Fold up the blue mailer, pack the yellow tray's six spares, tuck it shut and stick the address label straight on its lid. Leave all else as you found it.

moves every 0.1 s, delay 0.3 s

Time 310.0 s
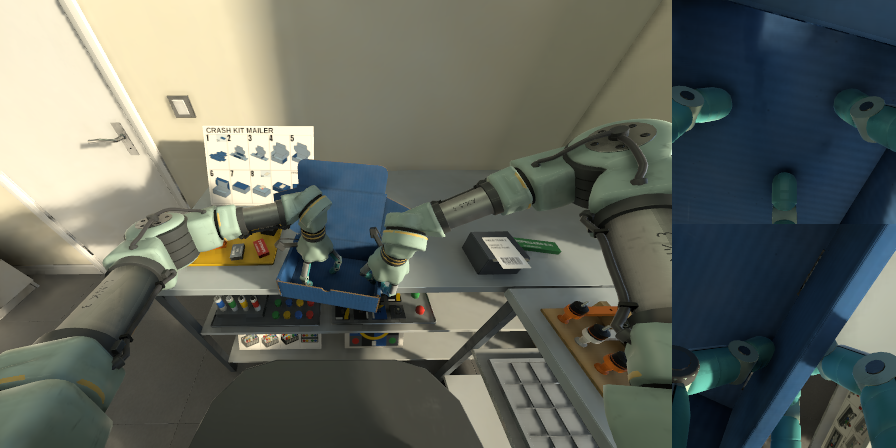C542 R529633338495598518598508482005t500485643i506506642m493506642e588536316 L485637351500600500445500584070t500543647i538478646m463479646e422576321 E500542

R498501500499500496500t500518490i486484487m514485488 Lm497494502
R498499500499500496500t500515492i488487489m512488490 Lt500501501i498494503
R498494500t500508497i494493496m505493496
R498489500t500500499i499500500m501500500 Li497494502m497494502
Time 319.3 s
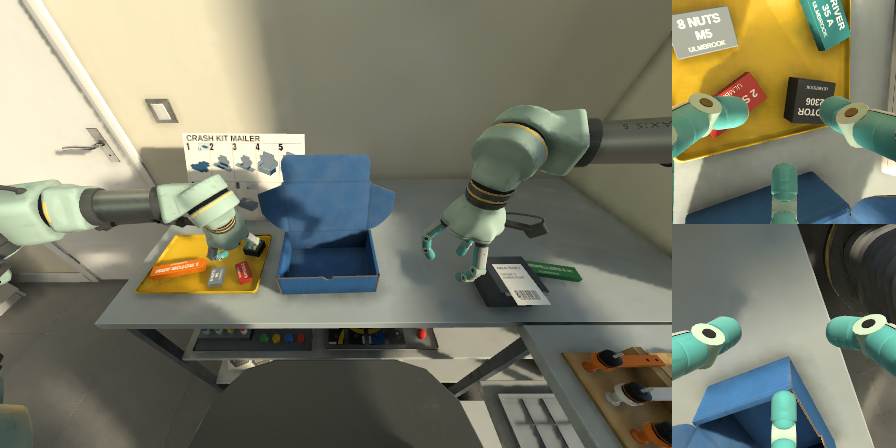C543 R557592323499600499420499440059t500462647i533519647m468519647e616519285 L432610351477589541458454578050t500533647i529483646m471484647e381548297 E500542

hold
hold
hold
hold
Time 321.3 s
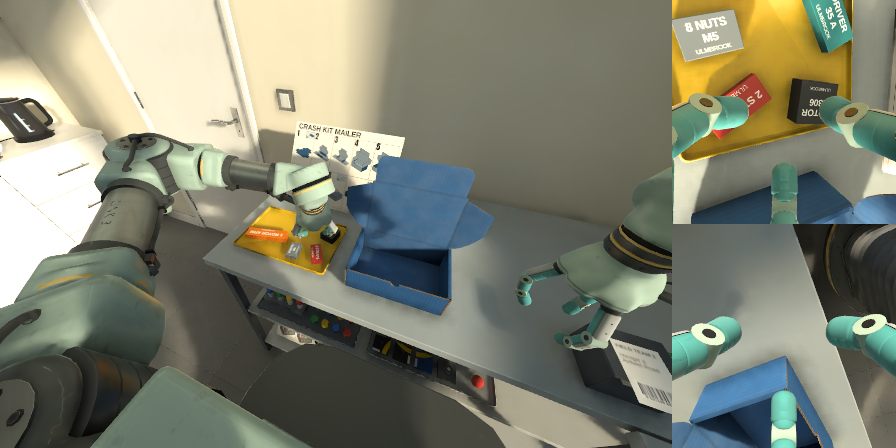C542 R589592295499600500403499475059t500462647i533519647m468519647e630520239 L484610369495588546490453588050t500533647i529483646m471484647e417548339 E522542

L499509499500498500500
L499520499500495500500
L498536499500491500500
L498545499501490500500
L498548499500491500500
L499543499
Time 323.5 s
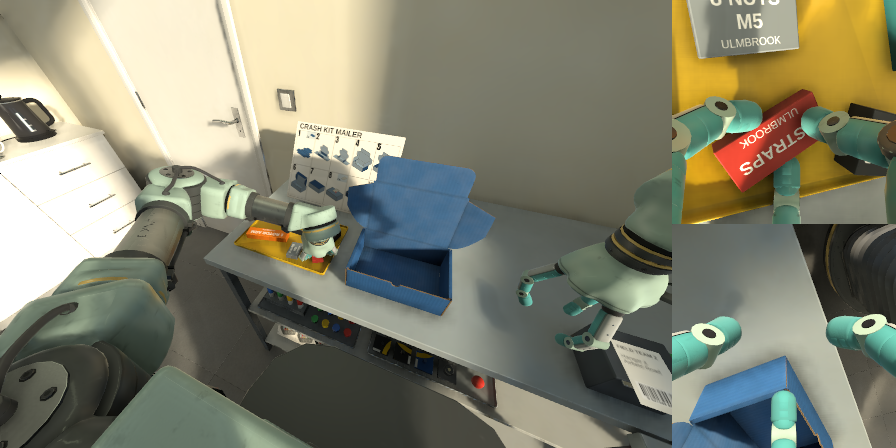C542 R589592295499600500403499475059t500462647i533519647m468519647e630520239 L483635369489588546479453586030t500519644i522490646m477490646e422563341 E522542

hold
hold
hold
L501499500
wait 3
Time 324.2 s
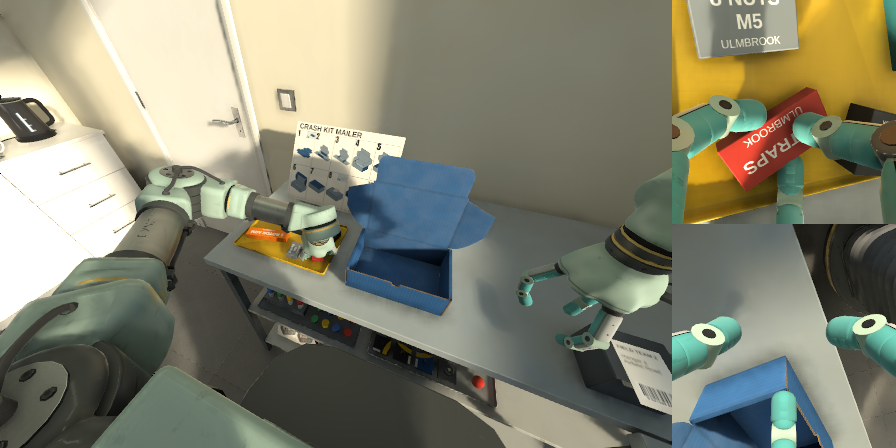C542 R589592295499600500403499475059t500462647i533519647m468519647e630519239 L483635369489588546479453586026t500515643i522492645m477492645e422563341 E522542

L499489499
L499478499
L500460499500501500500
L502448498499504500500
L511438496499509500500
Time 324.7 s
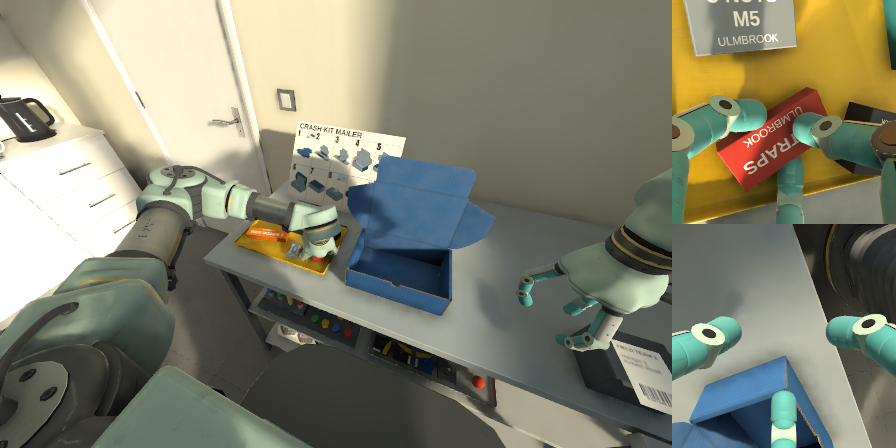C542 R589592295499600500403499475059t500462647i533519647m468519647e630520239 L484635369489588546480453586026t500515643i522492645m477492645e423563341 E522542

L524438493499513500500
L545455488499515500500
L562476485499515500500e549485512
L574493482499515500500e565493512
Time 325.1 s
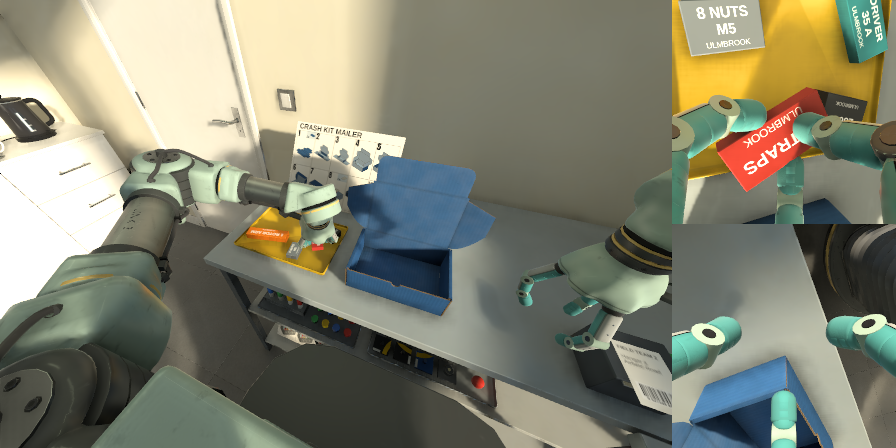C542 R589592295499600500403499475059t500462647i533519647m468519647e630519239 L485619369491589546483454587026t500515643i522492645m477492645e421554341 E522542

L578498482499515500500
L578500481500515500500
L577499481500515499500
L577499481501515499500
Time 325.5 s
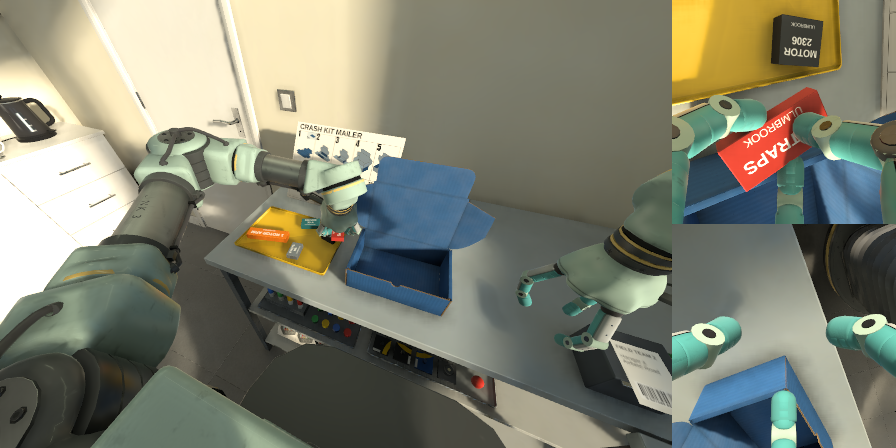C542 R589592295499600500403499475059t500462647i533519647m468519647e630520239 L504608365499589545499455589026t500515643i522492645m477492645e435547344 E522542

L576500481501515499500
L577499481501515499500
L573501482501514499500
L553508487501512499500
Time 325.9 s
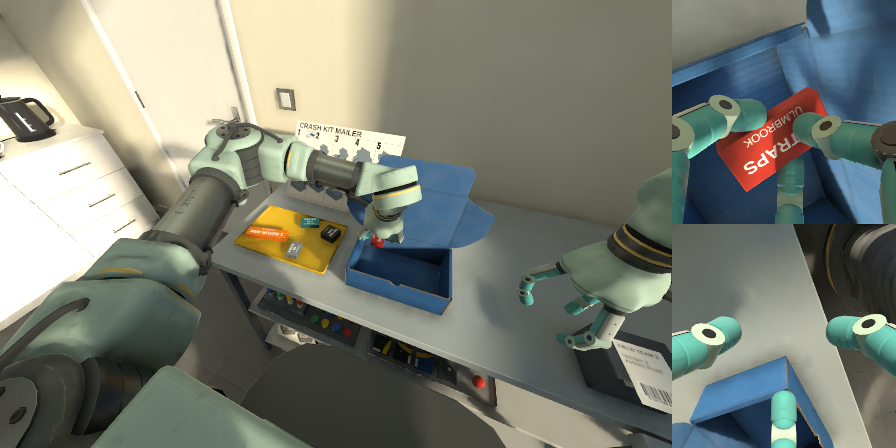C542 R589591295499600500403499475059t500462647i533519647m468519647e630519239 L531607359507589545515455588026t500515643i522492645m477492645e458546345 E522542

L529515492501509499500
L508513498
L500507499
hold
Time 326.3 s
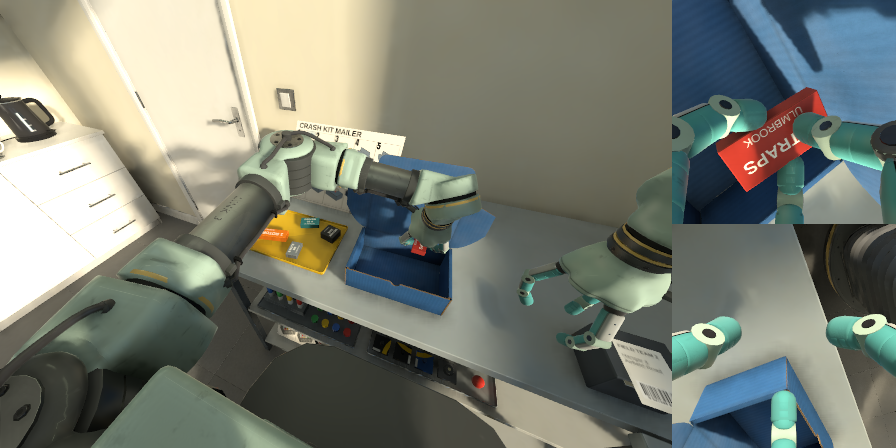C542 R589591295499600500403499475059t500462647i533519647m468519647e630519239 L556608353514589544529454584026t500515643i522492645m477492645e479548341 E522542

hold
hold
L497507500
L496517502500499500500
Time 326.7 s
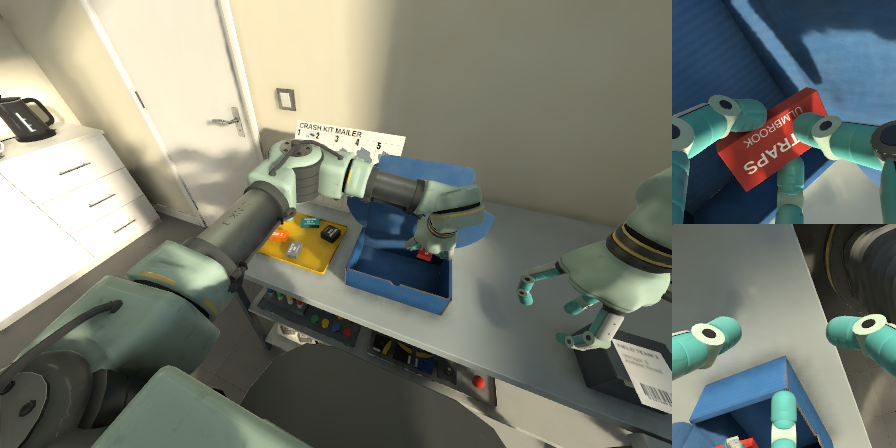C542 R589591295499600500403499475059t500462647i533519647m468519647e630519239 L559612352517588543532453582026t500515643i522492645m477492645e481551340 E522542

L495532502
L497541501e505523498
L498545499e506524497
L499540499501499499500e504523497
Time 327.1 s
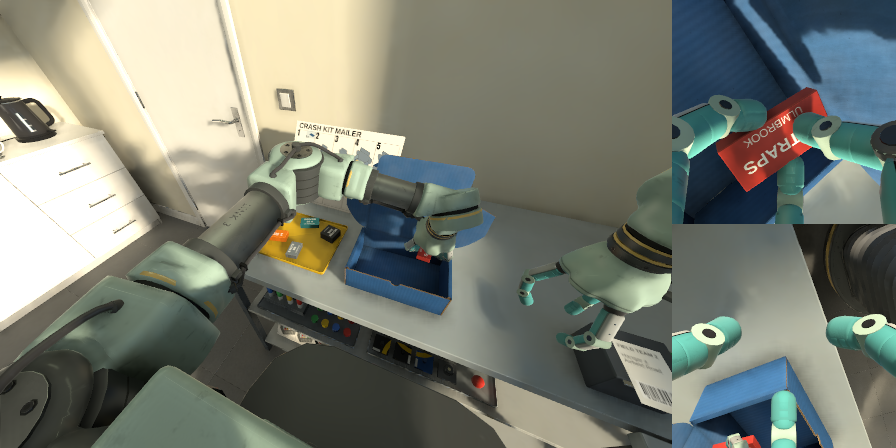C542 R589591295499600500403499475059t500462647i533519647m468519647e630519239 L558615352517589543532453582026t500515643i522492645m477492645e480553341 E522542

L499530499e502518498
L498519499m512503496e504512498
L498507500500500500500t500504501i492501497m508501497e502503499
Lt500511503i500496500m500496500
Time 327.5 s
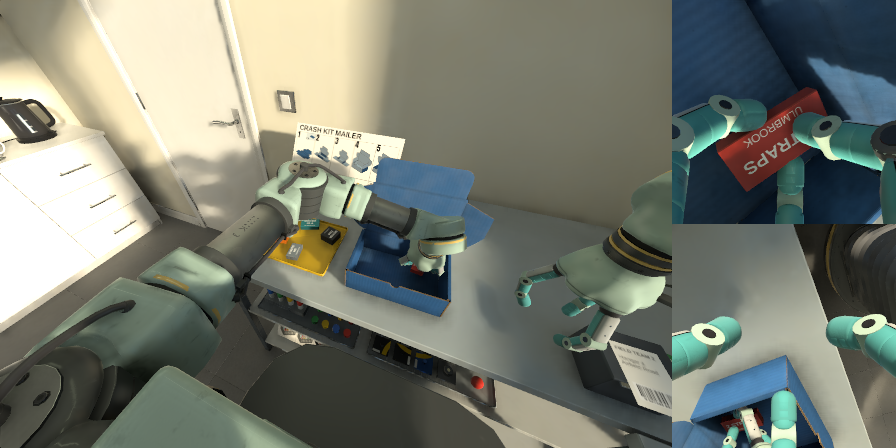C542 R589593295499600500403499475059t500462647i533519647m468519647e630520239 L558631353516588544532453583026t500515643i522492645m477492645e482562340 E522542

Lt500516503i506493501m495493501
Li506492501m495493501
Lt500507501i505494501m496494501
Li502498501m499497501
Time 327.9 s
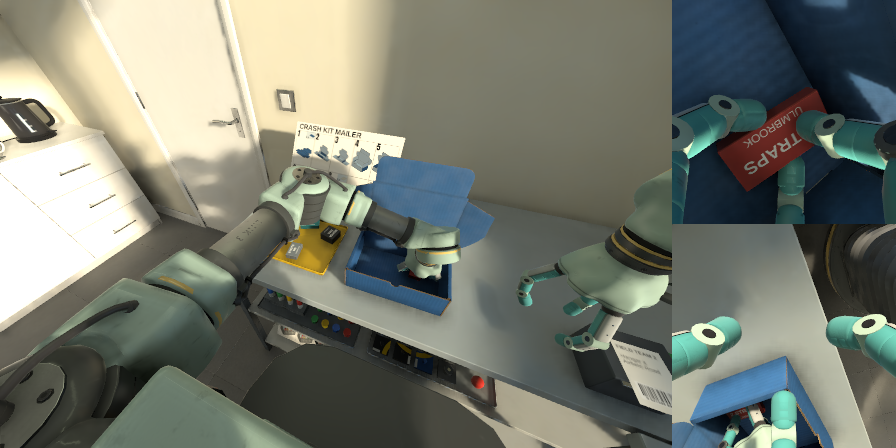C542 R589592295499600500403499475059t500462647i533519647m468519647e630520239 L558635353516588544531453583030t500520644i522491645m476492645e482563340 E522542

hold
Li501499500m500499500
hold
hold
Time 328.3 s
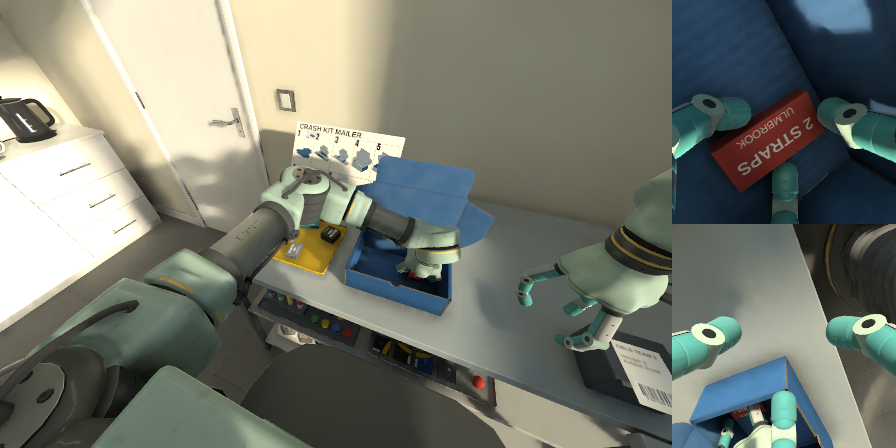C542 R589592295499600500403499475059t500462647i533519647m468519647e630520239 L558635353516588544531453583048t500532646i527484647m472485647e482563340 E522542

Li501499500
hold
L498500500
Lm500498500
Li501499501
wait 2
L498490500i502499501m500498501
L498478500
L499457500m500499500
L496442499t500503501i502499500m498500500
L484436501t500503500
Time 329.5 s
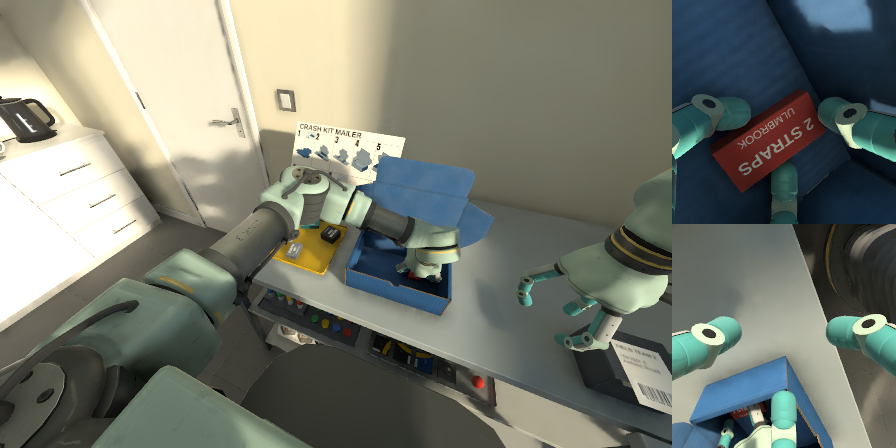C542 R589592295499600500403499475059t500462647i533519647m468519647e630520239 L558635353516588544531453583049t500532646i528484647m472483646e482563340 E522542

L467443505500499500500t500504500i503499499m497499500
L445463510500498500500
L428481514500497500500m498499500
L418494516500497500500
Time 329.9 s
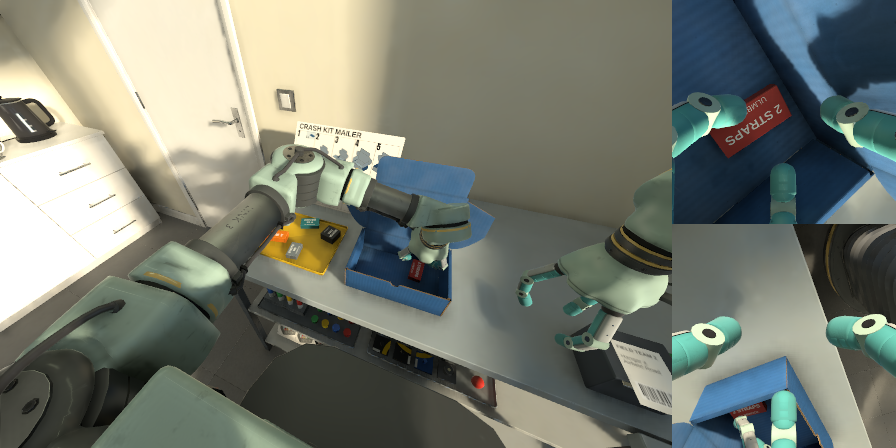C542 R589592295499600500403499475059t500462647i533519647m468519647e630519239 L557618353516588544531453583053t500534647i530483647m471483647e479551341 E522542

L415497516500497500500
L416497516499497500500
L416497515500497501500
L416498515500497501500
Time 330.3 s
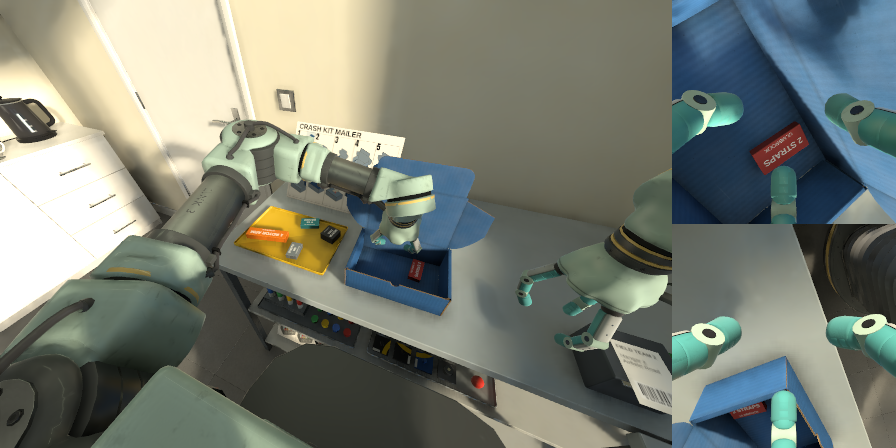C542 R589592295499600500403499475059t500462647i533519647m468519647e630519239 L535609358515588545529453583057t500537647i532482646m468481647e458544345 E522542

L416499515500497501500e418501478
L417502518500496500500
L419507520500496500500
L424518521
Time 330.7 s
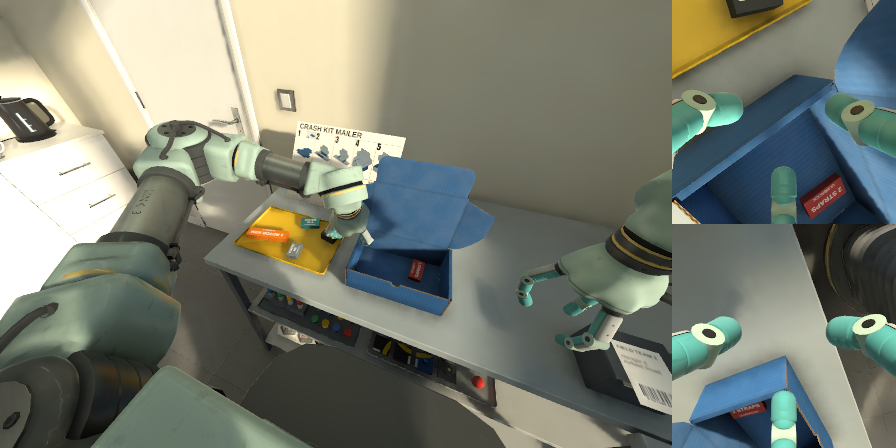C542 R589592295499600500403499475059t500462647i533519647m468519647e630520239 L507608363514588545526453584058t500537647i532482646m468481647e429544343 E522542

L434527520500497500500
L456531514
L478527507
L495517501
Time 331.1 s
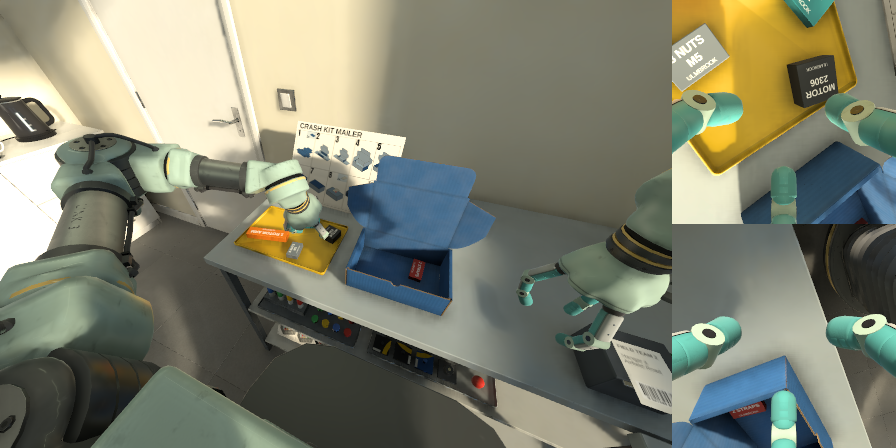C542 R589591295499600500403499475059t500462647i533519647m468519647e630519239 L479610370512588546522453585058t500537647i532482646m468481647e403547332 E522542

L500507500500500501500
hold
hold
hold
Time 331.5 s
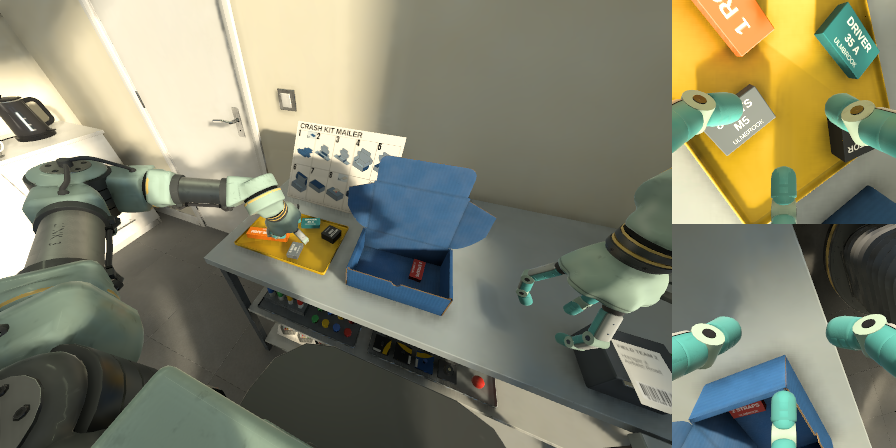C542 R589591295500600500403500475059t500462647i533519647m468519647e631519239 L467620374512588546521453586058t500537647i532482646m468481647e395553327 E522542

hold
hold
L501498499
L502498498
hold
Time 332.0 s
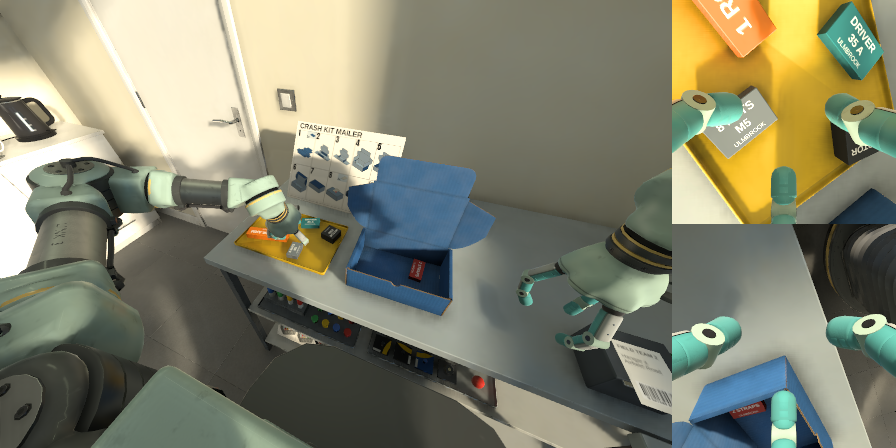C542 R589591295499600500403499475059t500462647i533519647m468519647e631519239 L467621374511588545521453586058t500537647i532482646m468481647e395553327 E522542

hold
L500498499
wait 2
L498507499
L496517499e501506501
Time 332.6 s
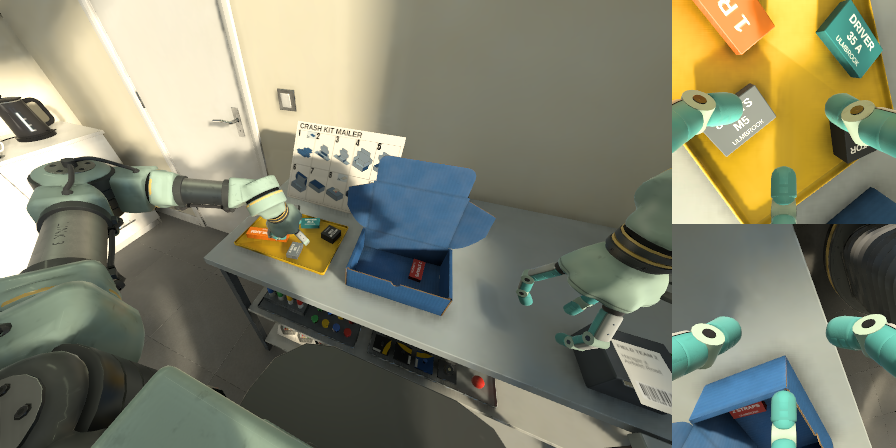C542 R589591295499600500403499475059t500462647i533519647m468519647e630519239 L468621374511588545521453586058t500537647i532482646m468481647e395553328 E522542

L495528499e501510501
L496531499
L498528498
L499521498
L500511498
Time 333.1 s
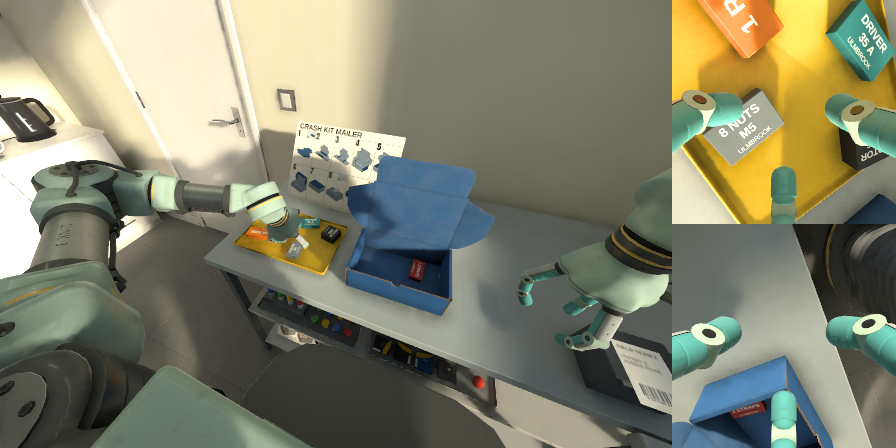C542 R589592295499600500403499475059t500462647i533519647m468519647e630520239 L467626374511588545521453586058t500537647i532482646m468481647e395555328 E522542

hold
hold
Lt500496500i497501500m504502500
Lt500488500i490505500m511506500
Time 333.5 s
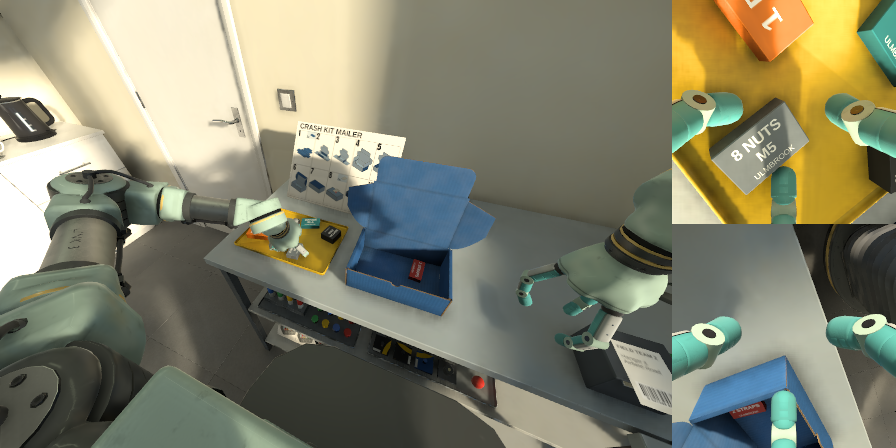C542 R589592295499600500403499475059t500462647i533519647m468519647e631520239 L466634374511588545521453586058t500537647i532482646m468481647e396559328 E522542

Lt500488500i490505500
Lt500495500i495503500m505503500
Lm502501499
Lt500497498i495502498m506503497
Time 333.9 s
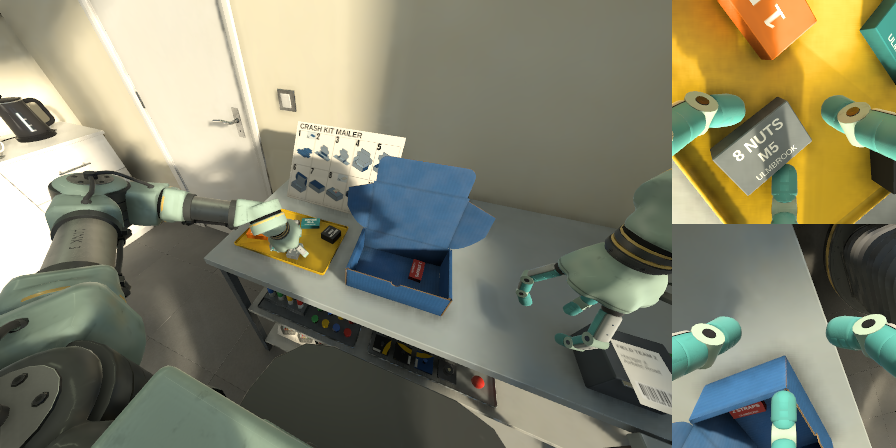C542 R589592295499600500403499475059t500462647i533519647m468519647e631520239 L466635374511588545521453586049t500532647i529483646m472484647e396559328 E522542

Lt500493497i490505496m511505495
Lt500490496i486507494m514507494
hold
hold
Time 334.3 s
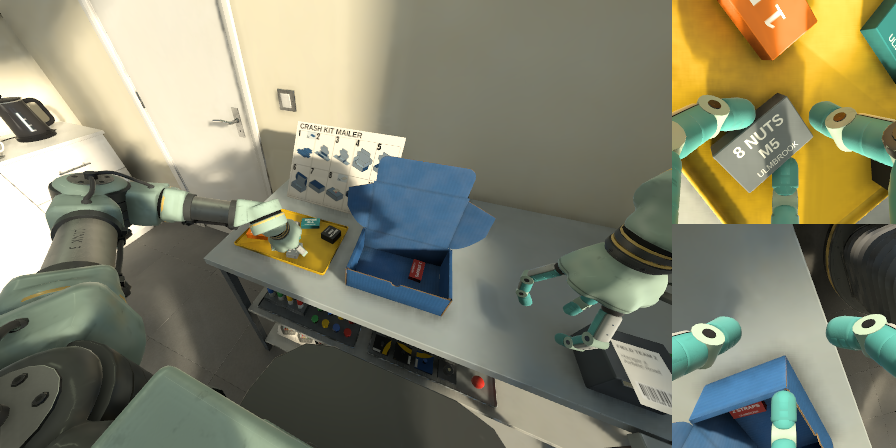C542 R589592295499600500403499475059t500462647i533519647m468519647e630520239 L466635374511588545521453586038t500526646i525486647m476488646e396559328 E522542

hold
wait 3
L500490499
L501480499
L506464497
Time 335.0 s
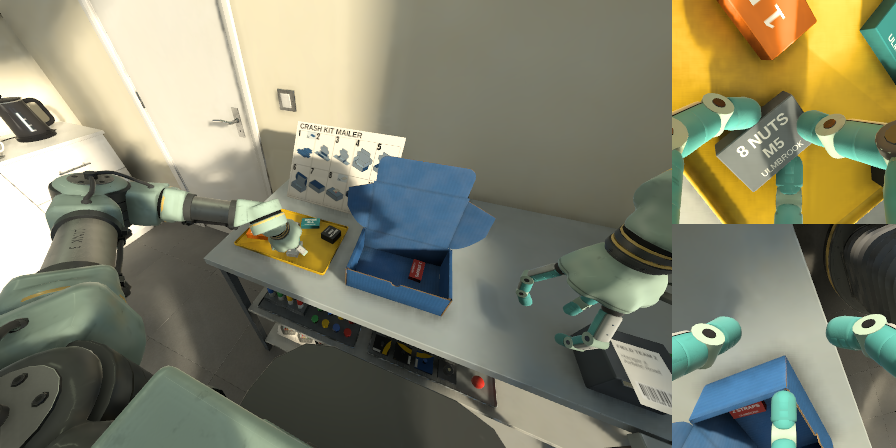C542 R589592295499600500403499475059t500462647i533519647m468519647e630520239 L466635374511588545521453586029t500518643i525490645m478492645e396559328 E522542

L514453494
L530447488500501500500e520474513
L545449482500502500500e534473521
L559458479500503500500e547473527
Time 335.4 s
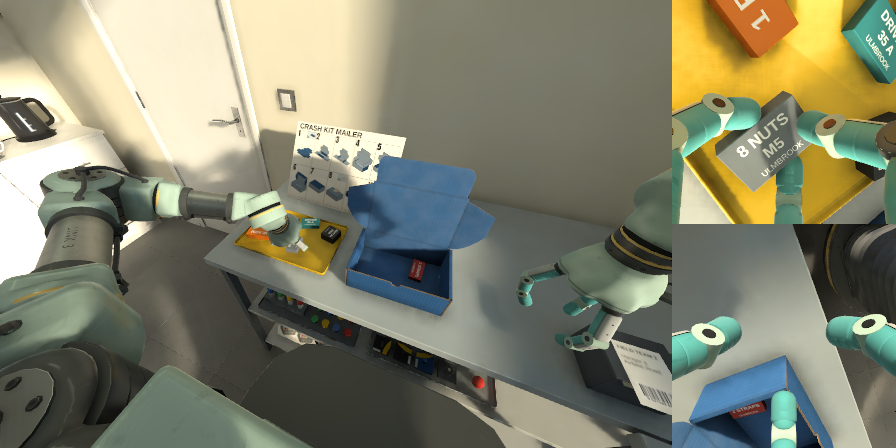C542 R589592295499600500403499475059t500462647i533519647m468519647e631520239 L467627373511588546521453586029t500518643i525490645m478492645e396557328 E522542

L567468479500503500500
L572481481500503500500
L574490483500503500500
L575496484500503500500
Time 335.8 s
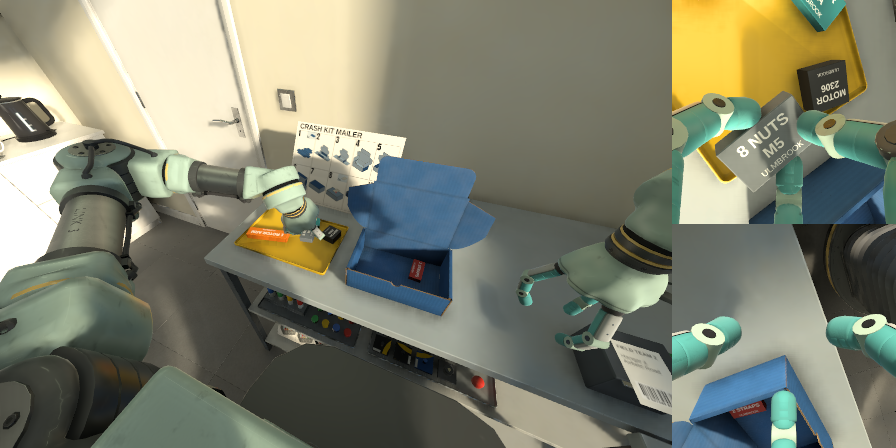C542 R589592295500600500403500475059t500462647i533519647m468519647e631519239 L483611368512588545523453585029t500518643i525490645m478492645e404548333 E522542

L575499484500503500500
L576499484500503500500
L576499484500503500500e578499505
L576500484500503499500e578499499
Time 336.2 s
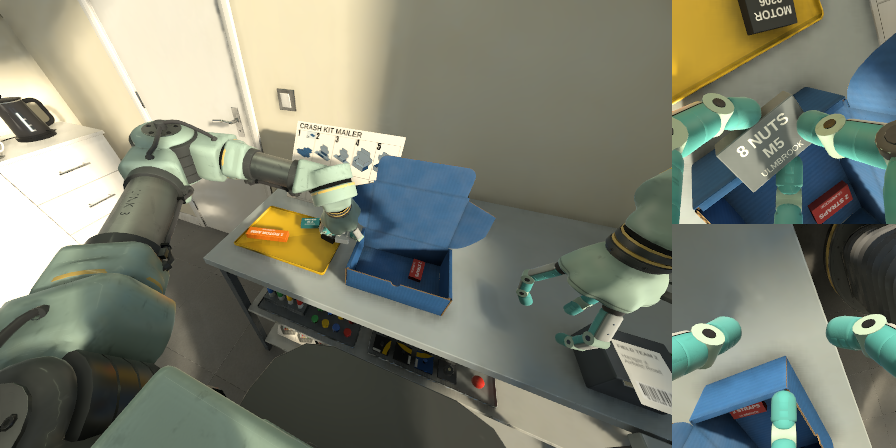C542 R589591295499600500403499475059t500462647i533519647m468519647e630519239 L508608362514588545526453584029t500518643i525490645m478492645e428544342 E522542

L576499484500503499500e576502494
L575499484500503499500
L571501485500503499500
L551508489
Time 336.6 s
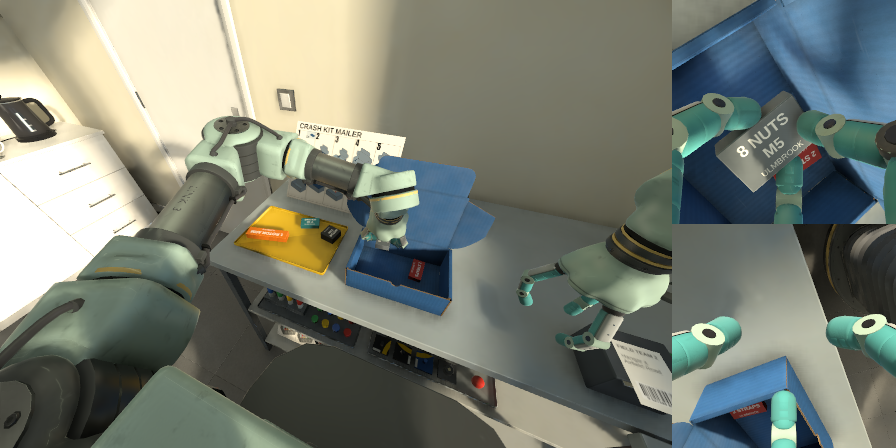C542 R589592295499600500403499475059t500462647i533519647m468519647e630519239 L535608357515588544529453584029t500518643i525490645m478492645e455543345 E522542

L528515494501502499500
L508513498
hold
hold
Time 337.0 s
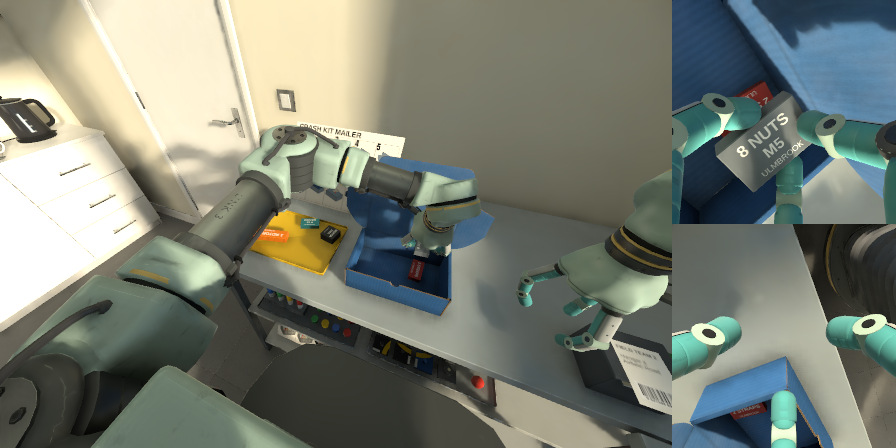C542 R589592295499600500403499475059t500462647i533519647m468519647e630520239 L557610353516589543531454583029t500518643i525490645m478492645e478545341 E522542

L498499499
hold
hold
hold
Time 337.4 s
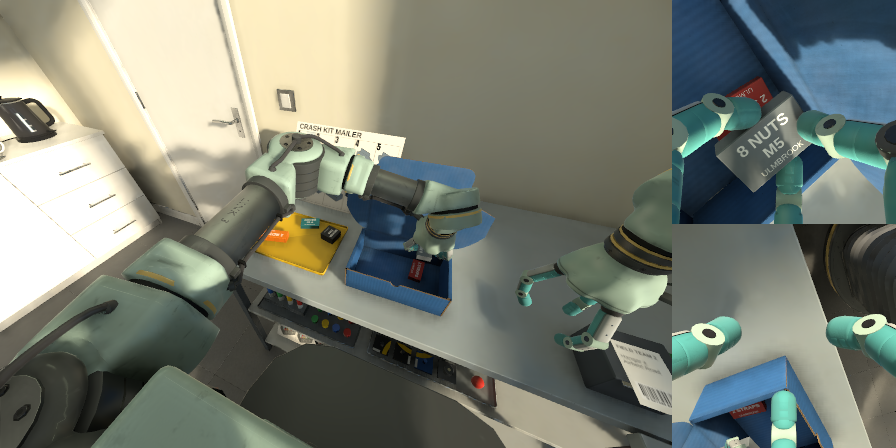C542 R589592295499600500403499475059t500462647i533519647m468519647e630519239 L559613353517588544532453582029t500518643i525490645m478492645e481548340 E522542

L497499499
hold
hold
L498498500
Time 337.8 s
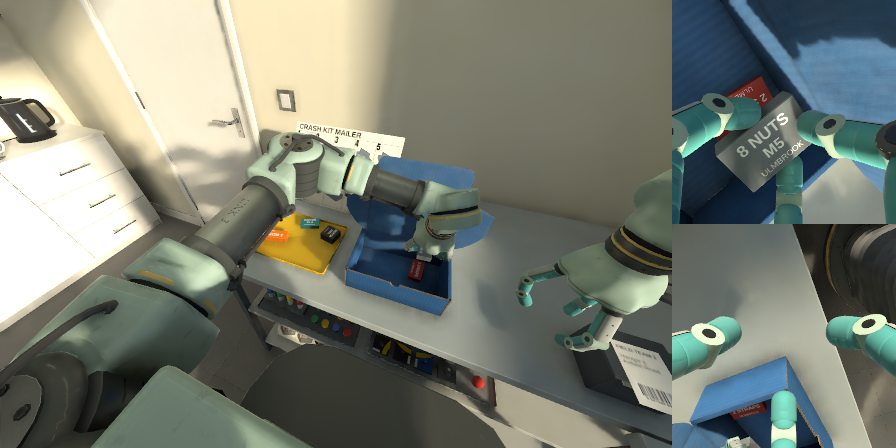C542 R589592295499600500403499475059t500462647i533519647m468519647e630520239 L559613353517588544532453582029t500518643i525490645m478492645e481548340 E522542

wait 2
L499506499
L499515499500499500500
L499528499
L499536500
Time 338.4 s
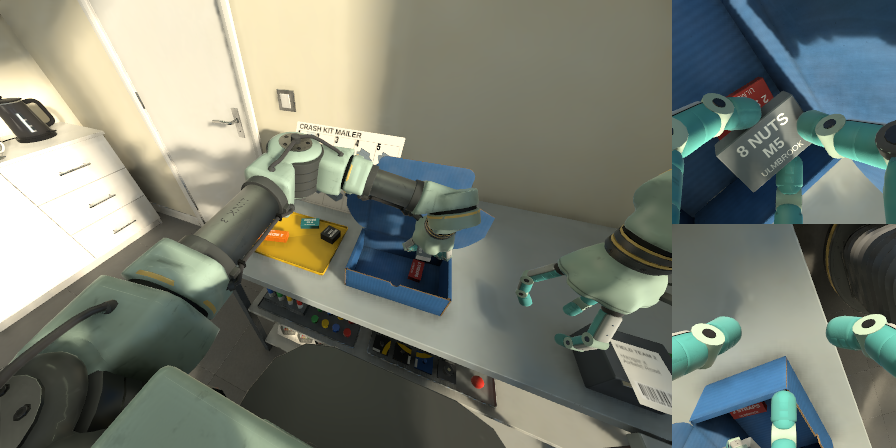C542 R589592295499600500403499475059t500462647i533519647m468519647e630520239 L558613353517588544532453582029t500518643i525490645m478492645e480548340 E522542

L499538499
L498533499
L499522499
L498514499t500499500i490502497m510502497
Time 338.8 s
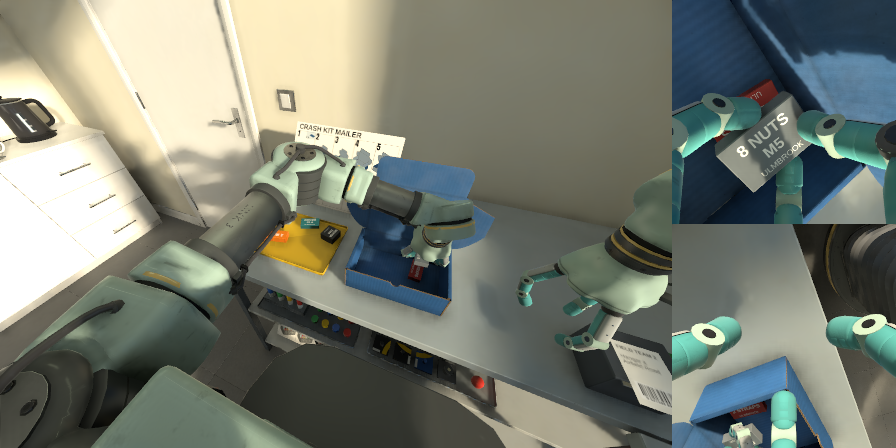C542 R589592295499600500403499475059t500462647i533519647m468519647e630520239 L558621353517588544531453583029t500518643i525490645m478492645e481553340 E522542

L499507499i497501499m503501499
Lt500501500i501500500m499500500
Lt500502500i502499500m498499500
Lt500504500i502498500m498498500
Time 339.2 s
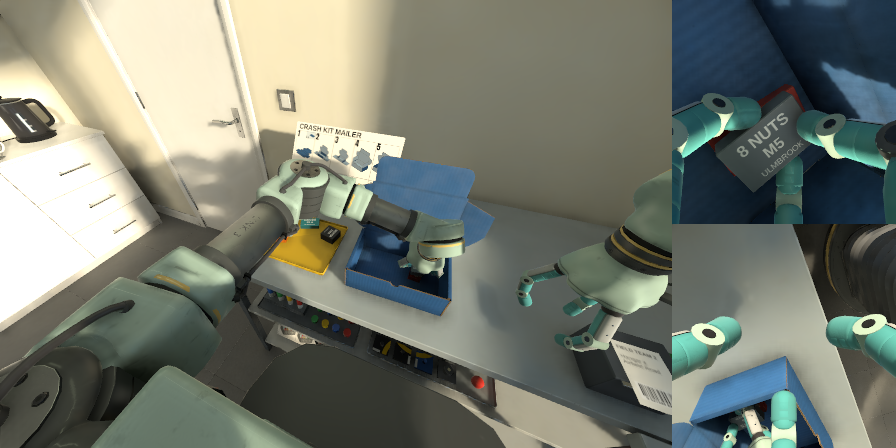C542 R589592295499600500403499475059t500462647i533519647m468519647e630520239 L558631353517588544531453583029t500518643i525490645m478492645e482560340 E522542

Lt500505500i503497500m497497500
Lt500509502i504495501m496495501
Lt500510503i502496501m497495501
Li500497501m498496501
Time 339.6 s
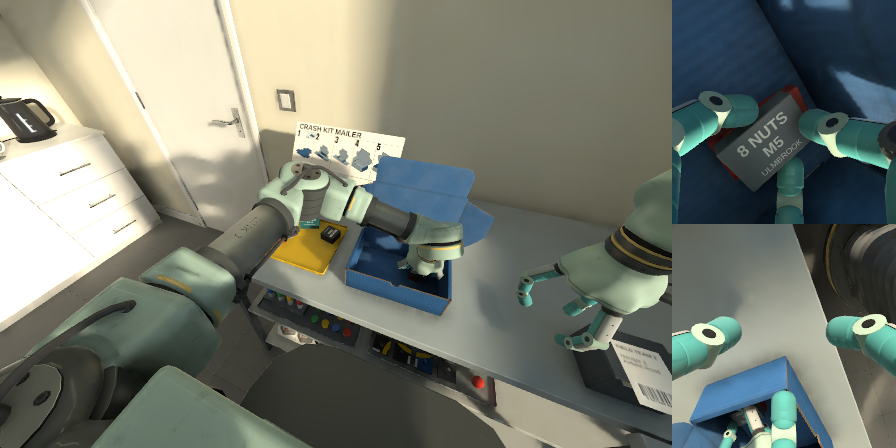C542 R589592295499600500403499475059t500462647i533519647m468519647e630520239 L558632353517588544531453582034t500520643i527489646m475491646e482561340 E522542

Lt500505501m499497500
Lm499498500
hold
hold
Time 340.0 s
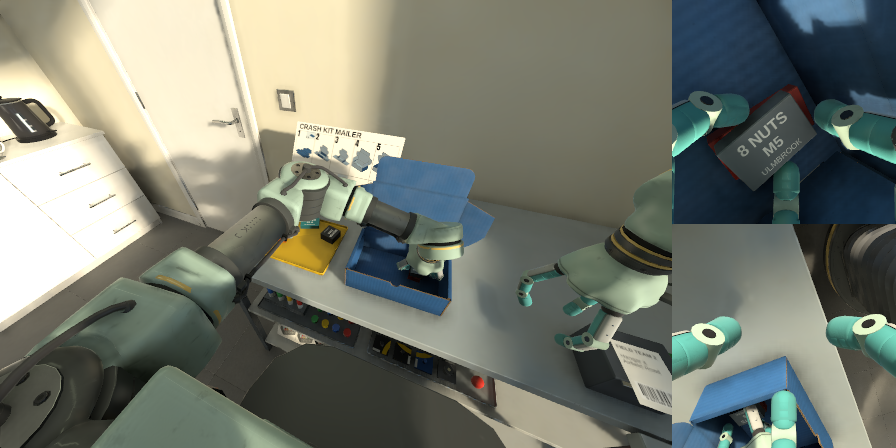C542 R589592295499600500403499475059t500462647i533519647m468519647e630520239 L558632353517588544531453582048t500531646i530484647m472485646e482561340 E522542

L498490500
L498479500t500503500i503498500m497498500
L498459500
L496447499500502501500t500504500i503498500m497498500
L482444503498510503500t500504500i503498500m497498500
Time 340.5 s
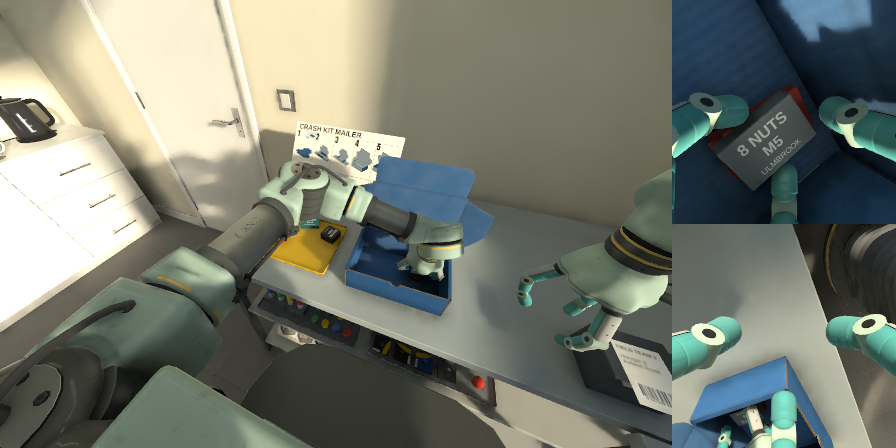C542 R589592295499600500403499475059t500462647i533519647m468519647e630520239 L558631353517588544531453582050t500533646i529483647m471484646e482561340 E522542

L464453507495520506500t500504500i503498500m497498500
L443470512493531507500t500505500i504497500m496497500
L431484515492538507500
L424494516493542506500t500504500i504498500m496498500
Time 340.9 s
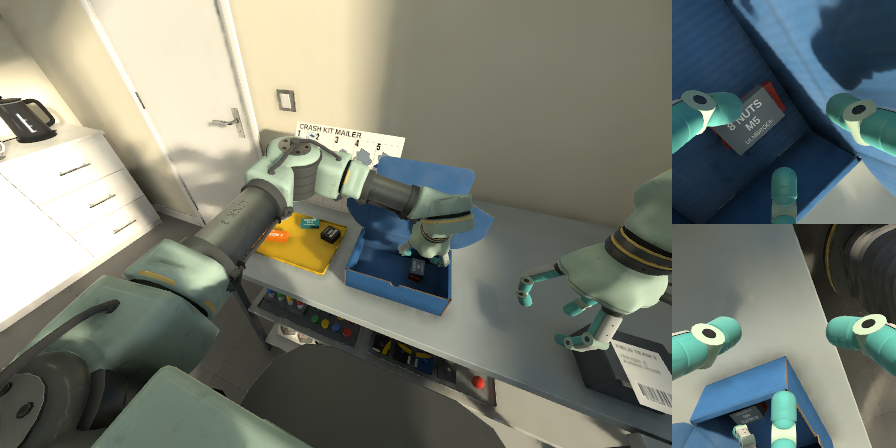C542 R589592295499600500403499475059t500462647i533519647m468519647e630520239 L555614353517589542537454581060t500538646i533481647m467481647e479550341 E522542

L424497516493544505500
L426497515494544503500
L428497515495544502500
L431497515496542499500
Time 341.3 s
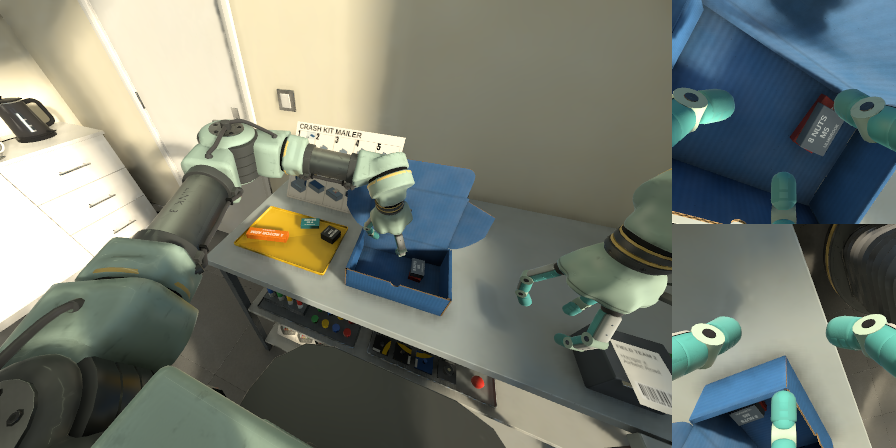C542 R589592295499600500403499475059t500462647i533519647m468519647e630519239 L533609358525594525572465560070t500543646i537478647m463479647e453544345 E522542

L433498515497541497500
L445500520497540495500
L461504528498539494500
L477507535498538493500
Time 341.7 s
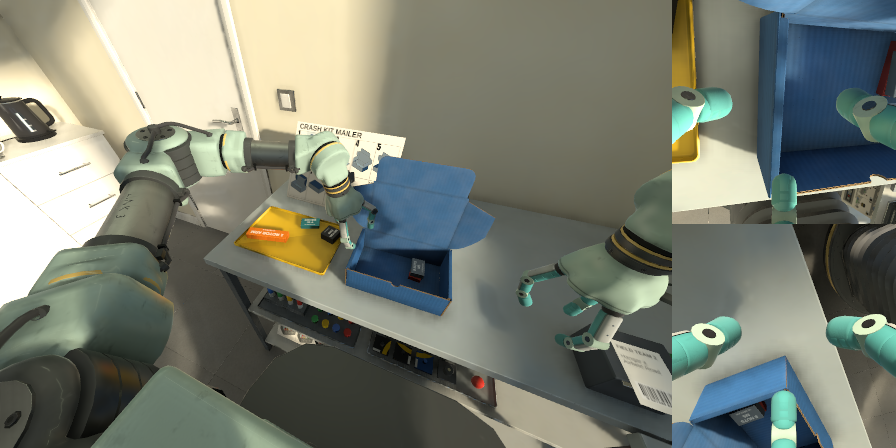C542 R589592295499600500403499475059t500462647i533519647m468519647e630520239 L509608363531595505593469518072t500544646i538478647m462478646e425545342 E522542

L489510538499536492500
L501513539499532492500
L509516539500528492500
L512519531500521493500
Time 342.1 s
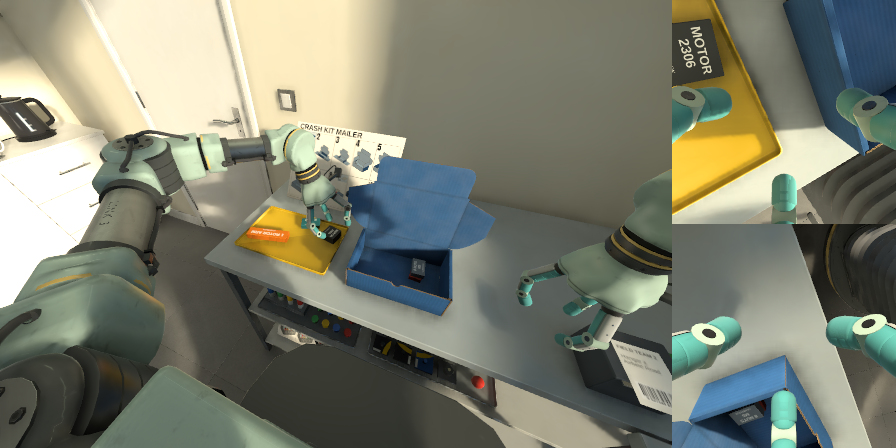C542 R589592295500600500403500475059t500462647i533519647m468519647e631520239 L496610372536592486589461477072t500544646i538478647m462478646e417548339 E522542

L507521518501513496500
L503517506
L499510500
hold
